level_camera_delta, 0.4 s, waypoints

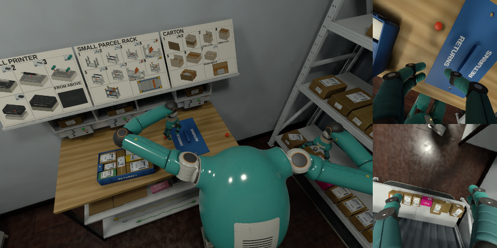R 717 1013 648, 0 100 0, -59 0 80, 126, tips 0 -75 146, 12 74 147, -12 74 147. L -114 962 778, -4 100 -2, 75 4 66, 36, tips 0 27 146, 12 -26 146, -12 -26 146. Base. Camera 1084, -2 74 67, 100 3 0

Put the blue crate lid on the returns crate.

R500500500500500500500i500500500m500500500 L561529554500533498501t500501500i500499500m500499500
